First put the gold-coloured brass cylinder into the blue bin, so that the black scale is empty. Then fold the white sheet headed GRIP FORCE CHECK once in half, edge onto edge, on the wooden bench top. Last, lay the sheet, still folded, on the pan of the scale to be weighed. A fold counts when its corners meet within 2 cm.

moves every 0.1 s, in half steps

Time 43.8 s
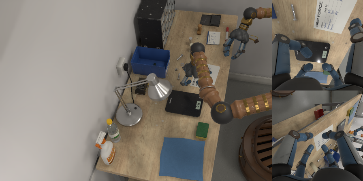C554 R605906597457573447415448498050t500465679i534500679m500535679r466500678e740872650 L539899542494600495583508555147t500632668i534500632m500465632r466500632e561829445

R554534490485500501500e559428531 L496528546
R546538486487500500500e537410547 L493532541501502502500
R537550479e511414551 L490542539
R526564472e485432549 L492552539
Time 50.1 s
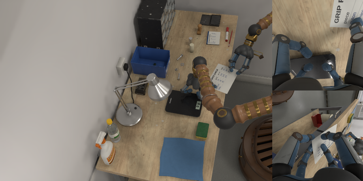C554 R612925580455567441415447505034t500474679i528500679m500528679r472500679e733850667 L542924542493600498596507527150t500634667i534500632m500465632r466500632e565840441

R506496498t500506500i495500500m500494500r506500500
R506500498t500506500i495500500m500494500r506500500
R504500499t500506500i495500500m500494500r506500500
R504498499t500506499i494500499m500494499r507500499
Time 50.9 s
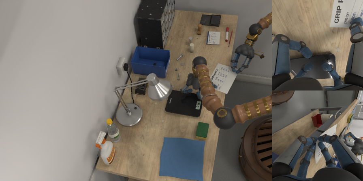C554 R613925580455567440415447505008t500488679i516500679m500515679r486500680e735849667 L542924542493600498596507527150t500634667i534500632m500465632r466500632e565840441

Rt500501499i497500499m500497498r504500498
Rt500506497i492500496m500492495r509500495
Rt500510495i488500492m500487492r515500491
Rt500510495i487500492m500486492r515500491
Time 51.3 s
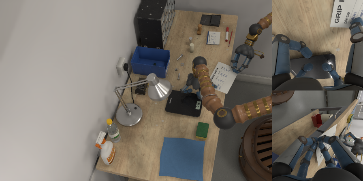C554 R613925580455567440415447505003t500489678i514501678m501512678r488500679e734849667 L542924542493600498596507527150t500635666i534500632m500465632r466500632e565840441

L501502497
Rm499488493
Ri489498493r513500492
Rt500507496i489498494r513500493
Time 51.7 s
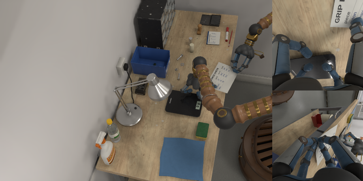C554 R613925580455567440415447505002t500490678i513502678m501511678r489500678e734849667 L542924542493600498596507527150t500635666i534500632m500465632r466500632e565840441

R504498499m499489494r512500493
hold
Ri490498494
Rm499490494
Rt500506496
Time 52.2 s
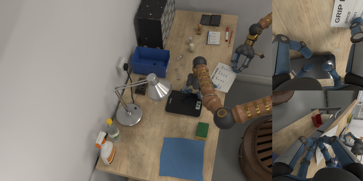C554 R614925580455567440415447505002t500490678i513502678m501511678r489500678e735849667 L542925542493600498596507527150t500635666i534500632m500465632r466500632e565840441

Rr511500494
R501492497504498499500 L501502497
R500480494509498495500t500507496i489498494m499489494r512501493 L501506497
R497466491514496491500t500508496i488498493m499488493r513501492
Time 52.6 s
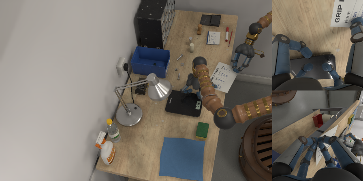C554 R614922579458570443414449502002t500490678i513502678m501511678r489499678e733848668 L542925542494600498596506527151t500636666i534500632m500465632r466500632e565840441

R492456488521492487500r514501492 L501506496
R485452486525492485500 L500504494498496505500
R478454486525494487500r513501492 L499504492498494505500
R474458486525492487500i489498494m498489494r512500493 L499504490498492507500
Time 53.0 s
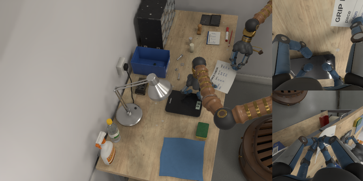C554 R610913578469583455409459488002t500490678i513502678m502511677r489500678e716843674 L542925541494600498595506529152t500637665i534500632m500465632r466500632e565840441

R472462486526492485500t500507496i490498494 L498502488498490507500
R470466485526494485500m498490494r511500493 L498502488498488507500
R467470484525492485500r511500494 L499502485498486507500
R467474484525492485500t500506497i491498495m499491495 L499504484499486504500
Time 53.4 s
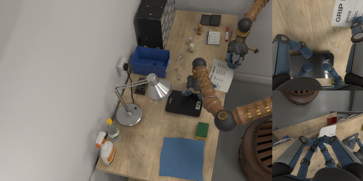C554 R603906576481594470406474476002t500490678i513502678m501511678r489500678e687834676 L541925539494600497593506537152t500637665i534500632m500465632r466500632e566841439

R467478484527492487500 L499504484498484505500e501500496
R467480484527492487500 L499502484498484505500
R468484486526494485500 L499502484498484507500
R470488487525494485500r510500494 L499502484498484507500
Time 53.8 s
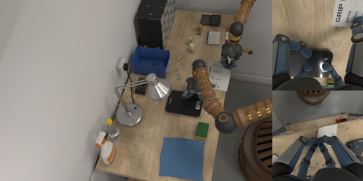C554 R596902573493599489406490468002t500490678i513502678m502511678r489500678e659824670 L541925536495600497588506548152t500637664i534500632m500465632r466500632e566842437

R475490488525492485500t500505497i492498496m498492496r510500495 L499502484498484505500
R475492489525490487500r509500495 L502502487498484505500
R477494489527490491500e409460444 L502502487496484506500
R480496486528488495500i493498496e414462440 L502502487496486506500
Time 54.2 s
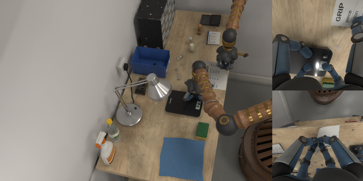C554 R591901572502600508408505460002t500490678i513502678m502511678r489500678e638815660 L541925533495600496582506557152t500637665i534500632m500465632r466500632e567843435

R483496480528488495500m498493496e416468433 L502502489498488505500
R483498476528488495500r508500495 L503504490498488505500
R486500471528488495500 L501504491497490503500
R489502468527488493500t500505498 L502502493495492504500
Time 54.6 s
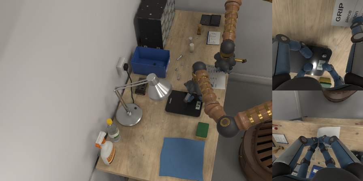C554 R588901568505596526412516455002t500490678i513502678m501511678r489500678e621810644 L542925532495600496578506562152t500637665i534500632m500465632r466500632e568844433

R492504465527488493500 L502502495496494506500
R495504472522490497500t500505497m499492495r509500495
R500502487t500505497m499492496
Rm499493496r508500496
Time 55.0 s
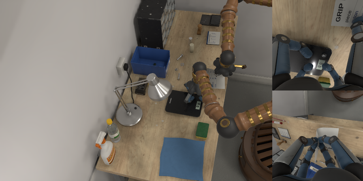C554 R586902563506591541416526452002t500490678i513501678m501511678r489500678e610809630 L542925531495600496577506564152t500637665i534500632m500465632r466500632e568845433

Rt500504498
hold
hold
hold
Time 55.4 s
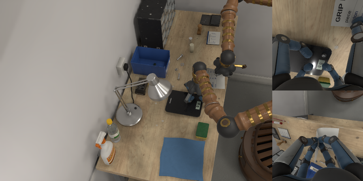C554 R586902563505591540416526452002t500490678i513501678m501512678r489500678e610809631 L542925531495600496577506564152t500637665i534500632m500465632r466500632e568845433

R503500501i493499497
hold
Ri494499497m499494497
hold
Rt500504498r507500497
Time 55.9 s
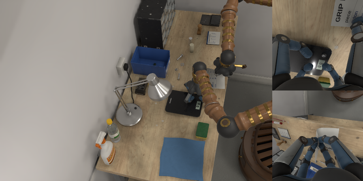C554 R586902563505591540416526452003t500490678i513501678m501512678r489500678e610809631 L542925531495600496577506564152t500637665i534500632m500465632r466500632e568845433

Ri495499497m499495497
hold
Rt500503498
R501500497502498499500t500503499i496499498m499496498r505500497e496496493
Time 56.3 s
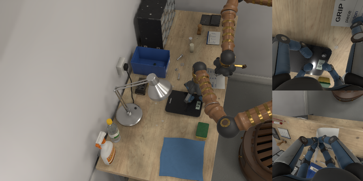C554 R586902563505591540416526452003t500490678i514501678m501512678r489500679e610809631 L542925531495600496577506564152t500637665i534500632m500465632r466500632e568845433

R501506485509496497500e473478458
R500512470515496495500e455468422
R499516460520494495500e455490412 Lt500495503e495496510
R500518462520494495500t500502499i497499498r505500498e462510412
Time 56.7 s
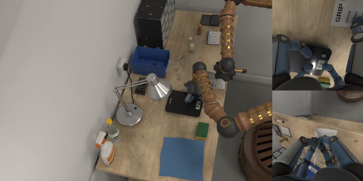C554 R586904558507587550419533452003t500490679i514501678m501512679r488500679e603805617 L542925531495600496577506564152t500636665i534500632m500465632r466500632e568844433

R504524467520494495500t500501499i497499499m499497499r504500498e465506409
R503528472520494495500i498499499m499498499r503500499e467496403 Lt500496503
R500530475520494495500e474504410
R499532477518494496500
